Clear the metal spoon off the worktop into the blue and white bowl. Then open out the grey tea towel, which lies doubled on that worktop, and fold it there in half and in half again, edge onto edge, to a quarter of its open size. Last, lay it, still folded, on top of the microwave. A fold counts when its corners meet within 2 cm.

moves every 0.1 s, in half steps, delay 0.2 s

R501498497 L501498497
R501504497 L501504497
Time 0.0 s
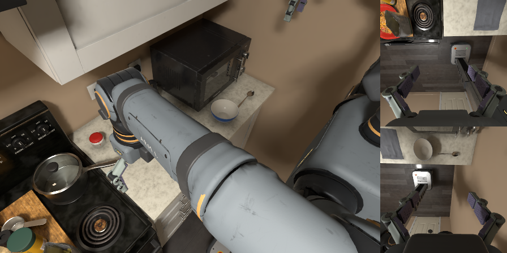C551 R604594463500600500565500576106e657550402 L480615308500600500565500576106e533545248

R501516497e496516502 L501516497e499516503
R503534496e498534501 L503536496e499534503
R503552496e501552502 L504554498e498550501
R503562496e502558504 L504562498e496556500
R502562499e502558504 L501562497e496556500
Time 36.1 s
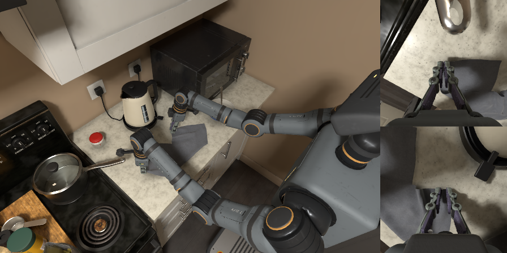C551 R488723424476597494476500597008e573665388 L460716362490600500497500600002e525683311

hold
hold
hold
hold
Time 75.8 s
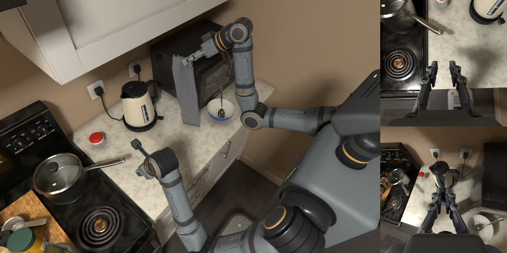C551 R504623428428566521545522587007e572658392 L467680344461584537565497576028e522691278

R460486429472478506500
R457490432470480503500
R455494436470482500500
R451496438470484498500
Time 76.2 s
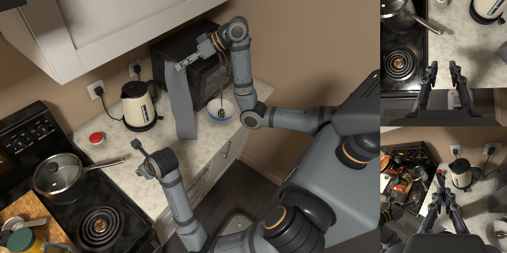C551 R497621416423564500531537588006e571656391 L467680344461584537565497576028e522691278

R449498439471486497500
R448498437470486495500
R449498439471486497500
R451498438471486497500
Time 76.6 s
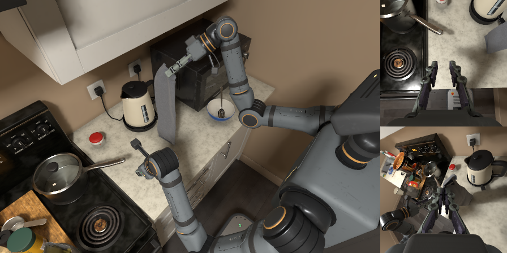C551 R488621405425564482524551582004e568652389 L467680344461584537565497576028e522691278

R457498444474488498500
R463498452478490496500
R476496467
R491496482491496500500
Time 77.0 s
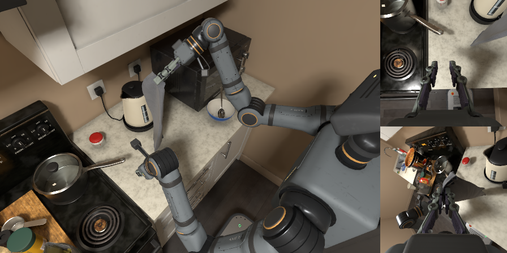C551 R480621396428562467520563575004e566648387 L467680344461584537565497576028e522691278

hold
R504498500
hold
hold
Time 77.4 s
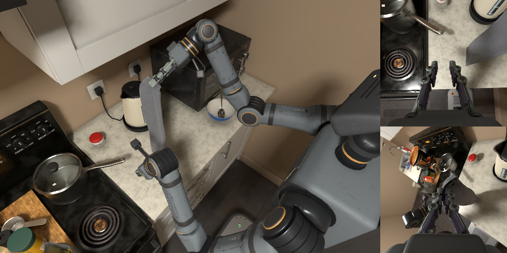C551 R477621393430560462518567572004e565646386 L467680344461584537565497576028e522691278

hold
hold
hold
hold
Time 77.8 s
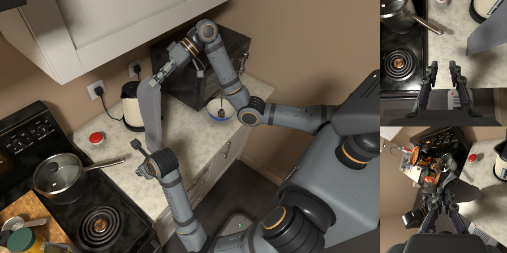C551 R477621393429560462518567572004e565647387 L467680344461584537565497576028e522691278

hold
hold
hold
hold
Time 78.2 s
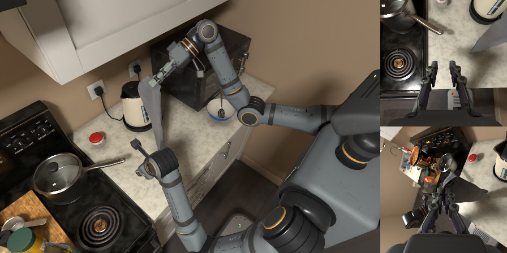C551 R477621393429560462518567572004e565647386 L467680344461584537565497576028e522691278

hold
hold
hold
hold
